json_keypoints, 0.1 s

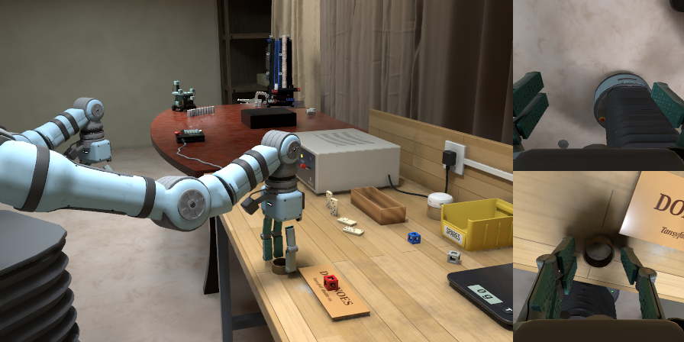R 511 -388 791, -1 0 -100, -50 -87 0, 56. L 552 212 829, 0 0 -100, 0 -100 0, 120. Camera -227 -792 1211, 82 51 -27, 52 -85 -3
{"right": {"points": [511.5, -388.4, 910.9, 529.7, -355.1, 790.8, 491.7, -421.0, 790.9]}, "left": {"points": [552.0, 211.8, 949.1, 552.0, 141.8, 829.1, 551.9, 281.8, 829.1]}}

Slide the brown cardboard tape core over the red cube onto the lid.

{"right": {"points": [510.7, -388.8, 904.6, 529.0, -355.6, 784.5, 491.0, -421.5, 784.6]}, "left": {"points": [552.1, 211.9, 948.9, 552.1, 141.9, 828.9, 552.0, 281.9, 829.0]}}
